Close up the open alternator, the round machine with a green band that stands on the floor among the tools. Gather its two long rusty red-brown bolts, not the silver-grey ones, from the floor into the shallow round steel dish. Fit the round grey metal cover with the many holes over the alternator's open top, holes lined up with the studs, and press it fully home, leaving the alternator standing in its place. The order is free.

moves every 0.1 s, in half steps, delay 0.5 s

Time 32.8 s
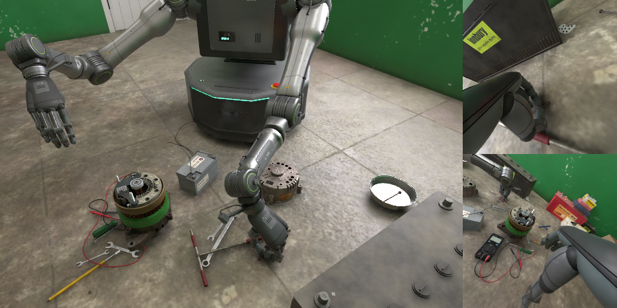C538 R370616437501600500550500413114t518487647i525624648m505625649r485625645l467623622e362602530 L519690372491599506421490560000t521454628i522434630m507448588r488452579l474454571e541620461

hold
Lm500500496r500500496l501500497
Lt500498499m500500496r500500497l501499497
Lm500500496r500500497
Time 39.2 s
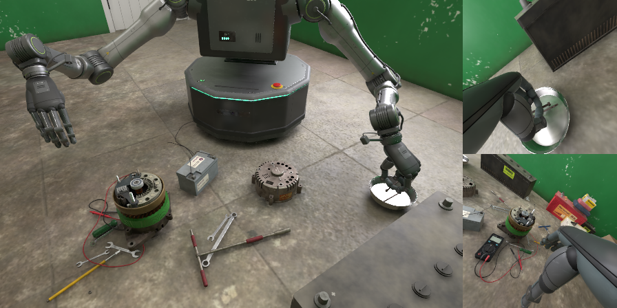C538 R370616437501600500550500413114t518487647i525624648m505625649r485625645l467623622e362602530 L632678423500600500447500585000t521453627i523437629m508447577r488450569l474451562e653627525

L500500500
hold
hold
L500500500
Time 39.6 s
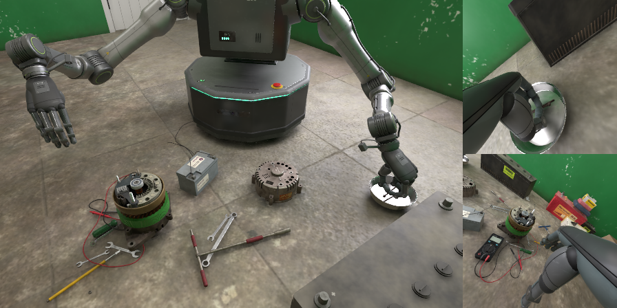C538 R370616437501600500550500413114t518487647i525624648m505625649r485625645l467623622e362602530 L633683423500600500447500585000t521453627i523437629m508447577r488450569l474451562e650630526

L500504500
L500506500
L500506500
L500504500
L500502500
L500502500
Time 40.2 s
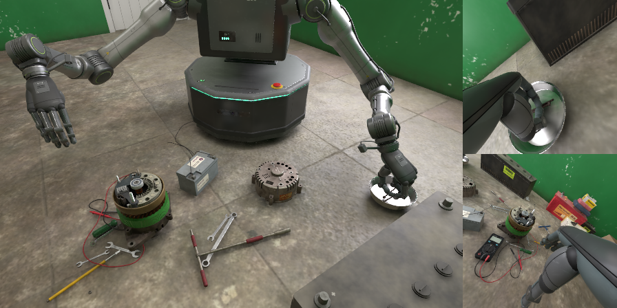C538 R370616437501600500550500413114t518487647i525624648m505625649r485625645l467623622e362602530 L633684423500600500447500585000t521453627i523437629m508447577r488450569l474451562e649631526

hold
hold
Lt500499500
Li500501499
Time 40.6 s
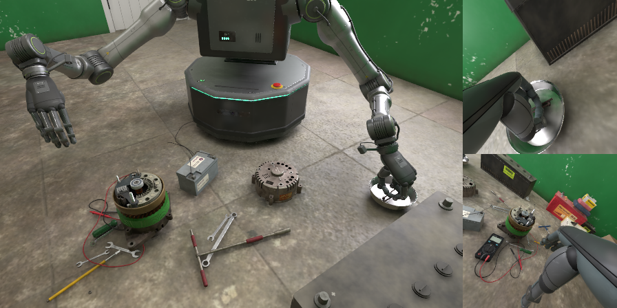C538 R370616437501600500550500413114t518487647i525624648m505625649r485625645l467623622e362602530 L632685423500600500447500585000t521453627i523437629m508447577r488450569l474451562e649631526

Lt500501500i500499500
hold
Lt500501500i500499500
Lt500502500i500498500
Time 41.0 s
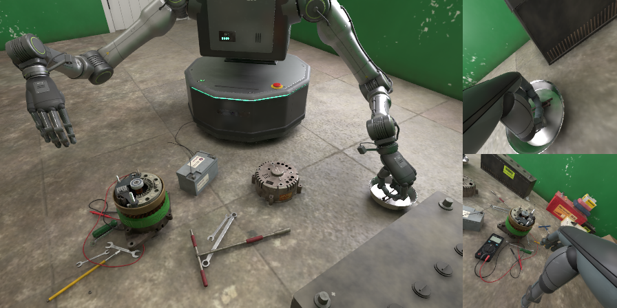C538 R370616437501600500550500413114t518487647i525624648m505625649r485625645l467623622e362602530 L632685423500600500447500585000t521453627i523437629m508447577r488450569l474451562e648631527

Lt500504500i499496501
Lt500507500i498491501m500500502r500501502l500501502
Lt500505500i498490501m500502505r500502505l501502503
Li499491501m500501504r500501505l501503504
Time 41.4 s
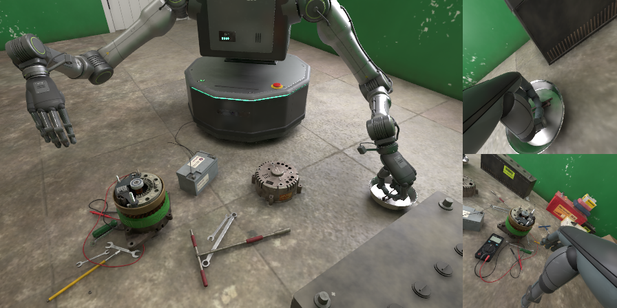C538 R370616437501600500550500413114t518487647i525624648m505625649r485625645l467623622e362602530 L632685423500600500447500585000t521454627i523436629m508447577r488450569l474451562e648632527

Li499494501r500500504l501502504
Lt500500501m500500507r500499504
Li499498501r500500502l500500502
Li500500501r500500502l500500502
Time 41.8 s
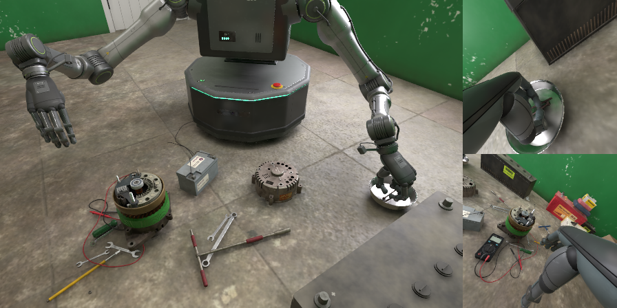C538 R370616437501600500550500413114t518487647i525624648m505625649r485625645l467623622e362602530 L632685423500600500447500585004t521460627i521429629m508448579r488451571l474452564e648632527

Li500501501r500501502
Li500502501l501500502
L500500500l501499502
Li500502501r500500501
